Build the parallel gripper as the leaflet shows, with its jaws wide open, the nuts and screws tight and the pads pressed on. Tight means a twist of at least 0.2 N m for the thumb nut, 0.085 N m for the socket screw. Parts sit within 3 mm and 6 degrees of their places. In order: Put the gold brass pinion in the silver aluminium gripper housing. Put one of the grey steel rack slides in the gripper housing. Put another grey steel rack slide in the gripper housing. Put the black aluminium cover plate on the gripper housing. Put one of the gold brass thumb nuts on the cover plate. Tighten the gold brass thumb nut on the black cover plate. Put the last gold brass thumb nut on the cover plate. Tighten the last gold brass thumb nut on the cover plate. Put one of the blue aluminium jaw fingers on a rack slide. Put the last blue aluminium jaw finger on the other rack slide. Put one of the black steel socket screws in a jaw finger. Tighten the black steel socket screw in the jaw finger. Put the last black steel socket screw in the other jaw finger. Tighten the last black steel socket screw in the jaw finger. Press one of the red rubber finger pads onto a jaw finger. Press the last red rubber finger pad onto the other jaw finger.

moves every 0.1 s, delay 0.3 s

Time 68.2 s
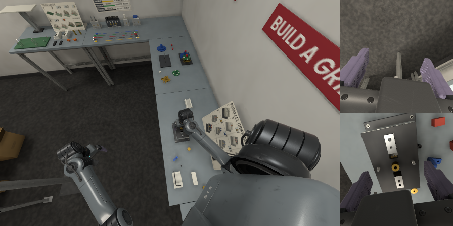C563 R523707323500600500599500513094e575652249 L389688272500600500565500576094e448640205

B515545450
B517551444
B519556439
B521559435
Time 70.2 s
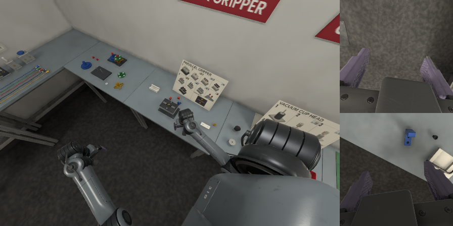C563 R522703323500600500599500512094e573649250 L387685273500600500565500576094e446636206

hold
hold
hold
R500501502500499500460
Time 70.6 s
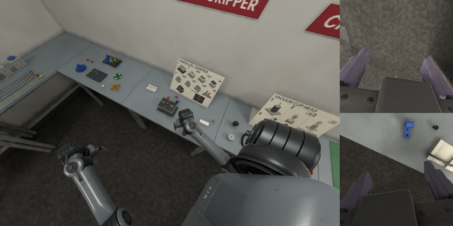C564 R519706323500600500599500515094e573652252 L386688269500600500563500578094e448639203

R502505512500492500460
R505510525500484500460
R507515539500475500500
R509519548500469500500
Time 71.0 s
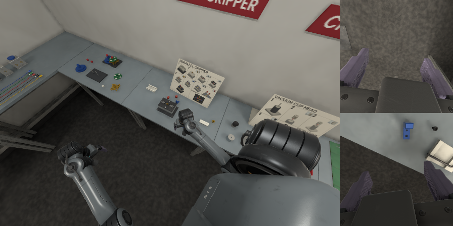C563 R522710322500600500598500518094e575656251 L389691267500600500563500578094e451643201

R511520553501467500460
R511520553501466500500
R511521552501466500500
R510519550501468500500
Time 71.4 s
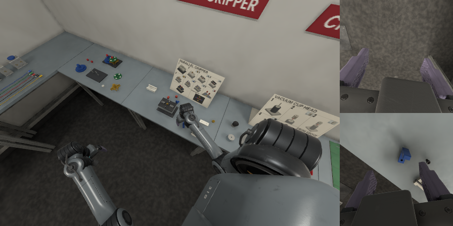C563 R526718340500600499584501555063e562658260 L389691267500600500563500578094e451643201

R509514540501475500500
R506510527500483500500
R503506513500491500500
hold
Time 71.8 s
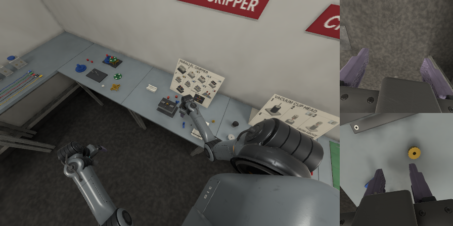C563 R530727364500600500544500590045e557656279 L389691267500600500563500578094e451643201

hold
hold
hold
R501508501
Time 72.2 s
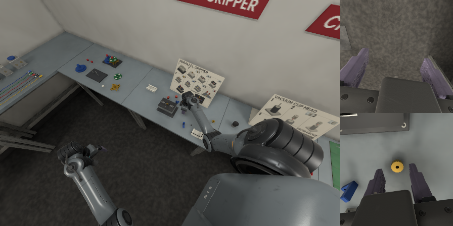C563 R531729367500600499537501593045e557655283 L389691267500600500563500578094e451643201

R501517501
R501518500
R500514500
R499508500
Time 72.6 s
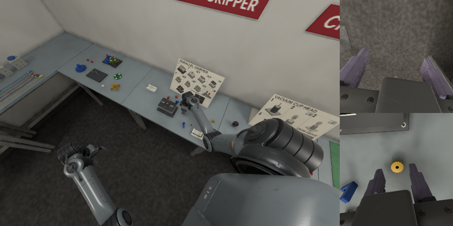C563 R531731367500600500537501593045e557654284 L389691267500600500563500578094e451643201

hold
hold
R500500500501500500460
R500500500500500500460
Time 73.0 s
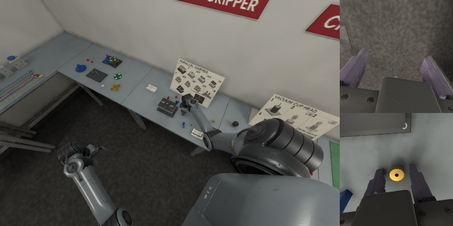C563 R531736367500600500537501593045e557654285 L389691267500600500563500578094e451643201

R500500499500500500460
hold
R500500500500500500466
hold
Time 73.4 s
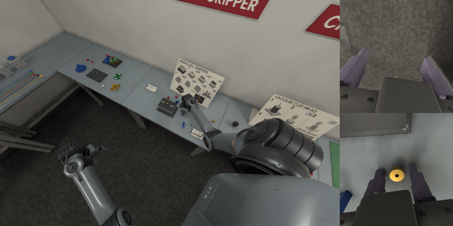C563 R531736367500600500537500593041e558654285 L389691267500600500563500578094e451643201

hold
hold
hold
hold
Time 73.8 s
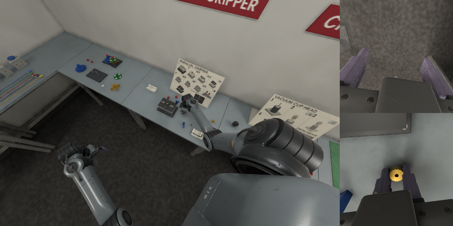C563 R531736367500600500537500593023e558654285 L389691267500600500563500578094e451643201

hold
R496488502500494500500
R491473505500487500500
R483461509500476499500
R476455513500466500500
R471458517500458500500
R468467518499454500500
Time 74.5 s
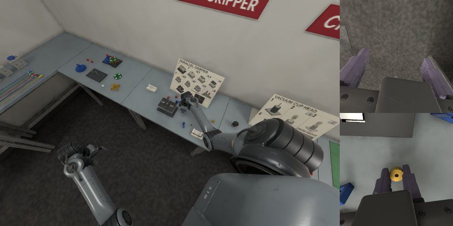C563 R527726369500600500517500598023e557654286 L389691267500600500563500578094e451643201

R466479518499452500500
R465488519500451500500
R465493519500450500500
R467496518500453500500
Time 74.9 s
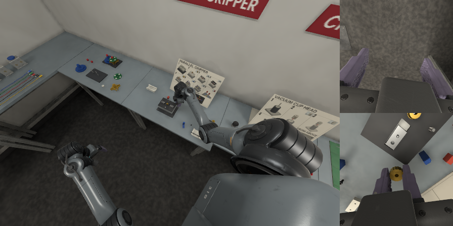C563 R513711377500600500451500587023e550649297 L389691267500600500563500578094e451643201

R476501513500465501500
R486506507500479501500
R494506502500491501500
hold
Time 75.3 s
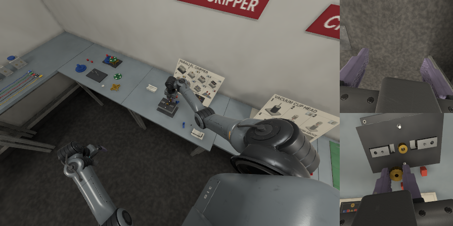C563 R499710384501600500407501537023e545638313 L389691267500600500563500578094e451643201

R500500500500500500500
hold
hold
hold
R500501500
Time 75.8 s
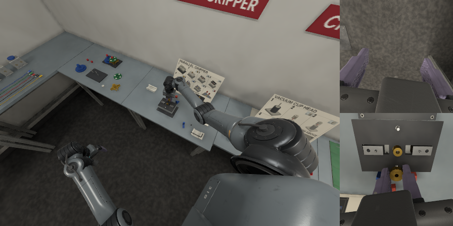C563 R498711385500600500404500529023e544636315 L389691267500600500563500578094e451643201

R500503500
R500504501
R500503501
R500502500
R500502500
